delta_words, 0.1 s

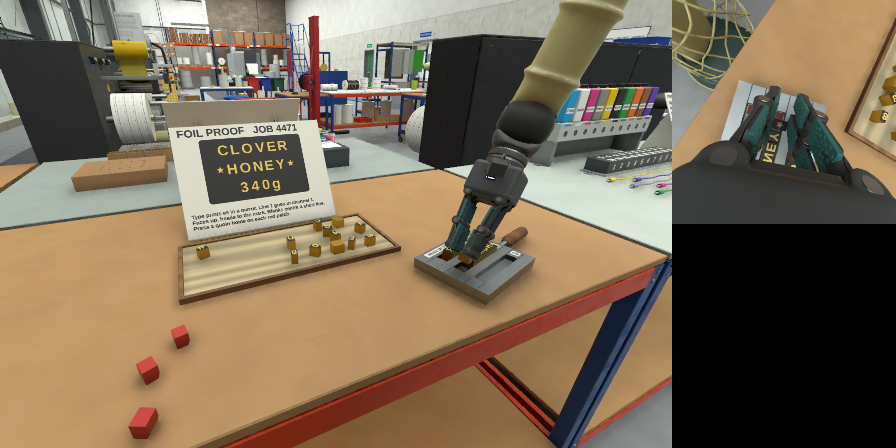R 230 276 495, -42 84 -34, -63 0 77, 20. Base. Camera 1210, 0 43 90, 100 0 0

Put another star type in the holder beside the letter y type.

R right 3 down 3 close 5 B500500500
